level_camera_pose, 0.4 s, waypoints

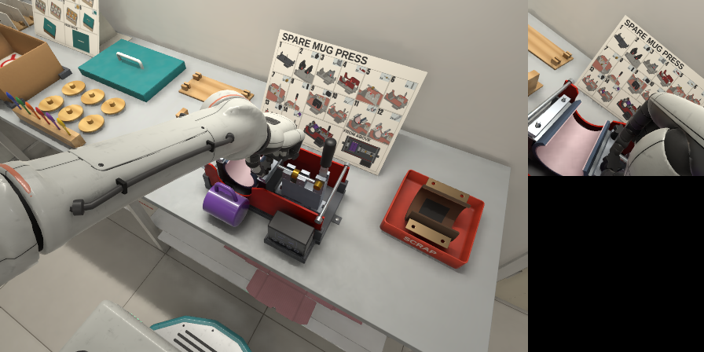R -7 573 445, -1 100 0, 50 1 87, 10, tips 21 44 176, 22 88 178, 10 64 89, -14 60 80, -31 59 72. Base. Camera 730, -1 81 58, 100 2 0
R498643361499600500550501587010t500500500i500500500m500500500r500500500l500500500 B500500500

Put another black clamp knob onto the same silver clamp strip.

R498645361499600500550501587009t500499501l501500500
